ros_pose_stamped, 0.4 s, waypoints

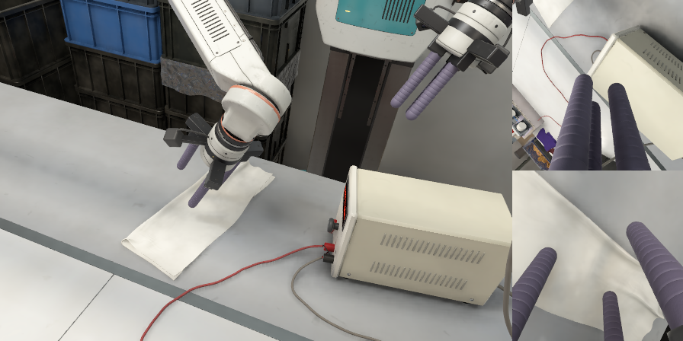R 616 -216 60, -10 -45 -89, -19 -86 46, 78. L 557 107 282, 32 -39 -87, -73 48 -48, 20. Camera 1152 67 569, -75 -24 -62, -36 93 8
right_pose: {position: {x: 0.6162, y: -0.2162, z: 0.0599}, orientation: {x: 0.965, y: -0.106, z: -0.024, w: 0.238}}
right_gripper: {position: 0.0783}
left_pose: {position: {x: 0.5573, y: 0.1069, z: 0.2825}, orientation: {x: -0.443, y: 0.858, z: -0.253, w: 0.055}}
left_gripper: {position: 0.0202}

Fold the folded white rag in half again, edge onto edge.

right_pose: {position: {x: 0.6174, y: -0.2144, z: 0.0246}, orientation: {x: 0.966, y: -0.100, z: -0.024, w: 0.239}}
left_pose: {position: {x: 0.5575, y: 0.1069, z: 0.2823}, orientation: {x: -0.443, y: 0.858, z: -0.253, w: 0.055}}
